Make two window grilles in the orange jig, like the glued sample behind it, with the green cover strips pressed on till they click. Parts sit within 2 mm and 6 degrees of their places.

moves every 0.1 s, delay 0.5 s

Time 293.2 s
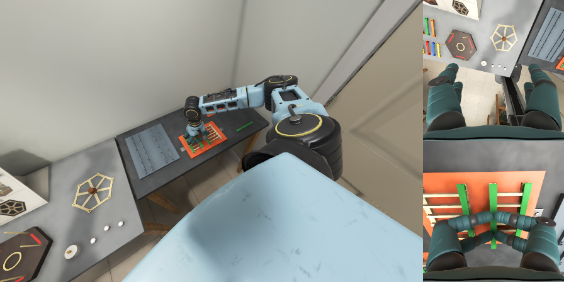C557 R482646351499600500416499446001t519492608i519508608m481508609r481492608e555566340 L370557269500600500569500573112t519566631i519434631m481434631r481566631e389534201 E453557

R501504499
R501504499
R501504499
R500504499
R500505499
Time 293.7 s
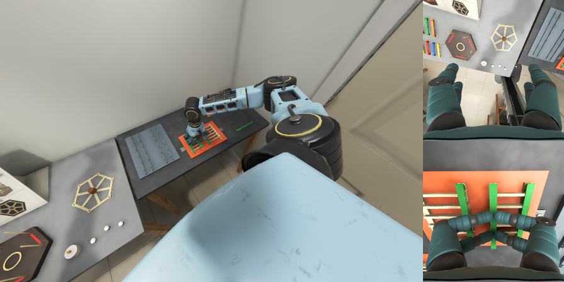C557 R482647351499600500416499446001t519492608i519508608m481508609r481492608e554566339 L370557269500600500569500573112t519566631i519434631m481434631r481566631e389534201 E453557

hold
R501499499
hold
hold
hold
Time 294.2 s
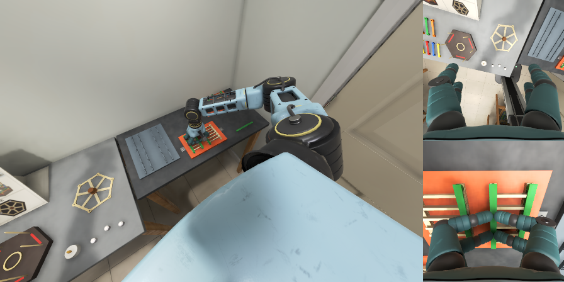C557 R482649351499600500416499446001t519492608i519508608m481508608r481491608e554567340 L370557269500600500569500573112t519566631i519434631m481434631r481566631e389534201 E453557

hold
hold
Rt500501499i500498499m500497498r500503498
Rt500501500i500499500m500499500r500501500
Rt500498500i500502500m500502500r500498500
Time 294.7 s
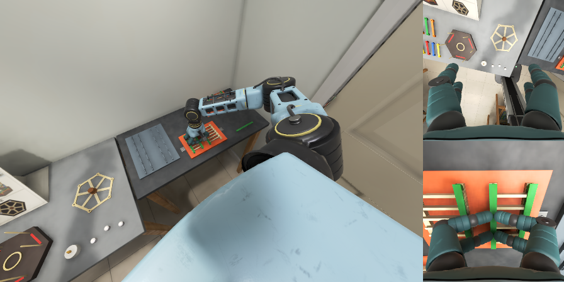C557 R482649351499600500416499446001t519491608i519508607m481508608r481491608e554567339 L370558269500600500569500573112t519566631i519434631m481434631r481566631e389534201 E453557

R500497499t500496500i500504500m500504500r500496500
R500491500t500494500i500505500m500506500r500494500
R498484502501502500500i500505500
R498484503502511501500i500504501m500504501r500497501
R498488503504522502500t500498501r500498501
R498493503505531502500
R498496503507536502500i500501501
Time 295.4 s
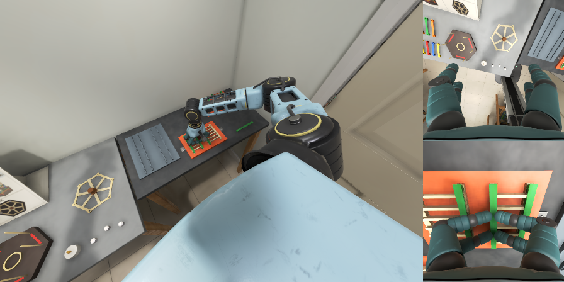C557 R482649351499600500416499446004t519490608i519510608m481510608r481490608e554567339 L370557269500600500569500573112t519566631i519434631m481434631r481566631e389534201 E453557

R498498502507538502500
R498498502508538501500
R498499502508538501500
R498500502508538500500
R498500501508539499500
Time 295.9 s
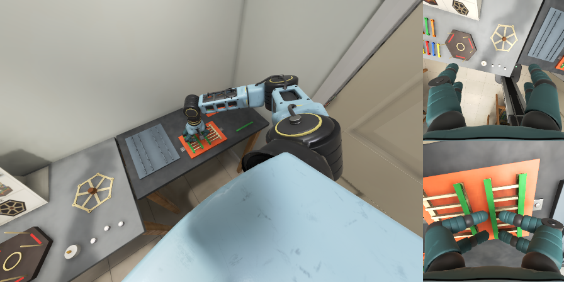C557 R481644353498600503408500461014t519485609i519515608m481515609r481485609e555566340 L370557269500600500569500573112t519566631i519434631m481434631r481566631e389534201 E453557

R498500501508539498500
R498500501507539497500e480507501
R497499502507538496500
R497499502507538496500
R497500502506537495500
